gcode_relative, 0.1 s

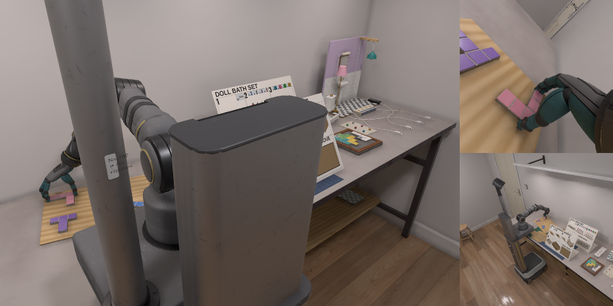R 585 133 19, 0 0 -100, 26 96 0, 66, tips 13 0 105, 18 79 106, 3 80 105. Base. Camera -432 261 636, 69 -56 -46, -62 -78 1

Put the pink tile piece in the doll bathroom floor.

G91 G1 X0.1 Y0.2 Z4.2 A0.0 B0.0 C0.0 S51.3
